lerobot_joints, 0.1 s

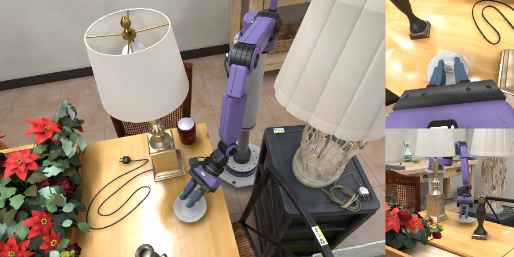R joints 51 27 72 90 -143 38 -14, 124 -653 47, -21 -77 -60, -96 26 0, 24. Camera 402 -898 847, -42 48 -77, 81 58 -8
{"j1.pos": 50.9, "j2.pos": 26.6, "j3.pos": 71.9, "j4.pos": 90.3, "j5.pos": -142.5, "j6.pos": 37.8, "j7.pos": -13.6, "grip.pos": 26}

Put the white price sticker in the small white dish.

{"j1.pos": 50.8, "j2.pos": 26.4, "j3.pos": 72.5, "j4.pos": 89.7, "j5.pos": -142.2, "j6.pos": 37.9, "j7.pos": -13.7, "grip.pos": 26}
